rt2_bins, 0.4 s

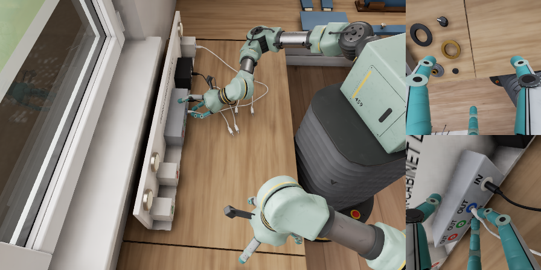R 599 -323 778, 74 -29 -60, -56 22 -80, 53, tips 0 -73 147, 12 10 149, -10 11 150. L 561 242 991, 0 0 -100, 0 -100 0, 142, tips 0 82 147, 71 -41 147, -71 -41 147. Base. Camera 716 337 1690, -11 -50 -86, -96 29 -4

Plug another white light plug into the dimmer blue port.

0 128 128 128 128 128 128 143 128 128 128 130 128 127 125 128 127 128 128 128 128 128 128 0 128 128 128 128 128 128 128 128 128 128 128 128
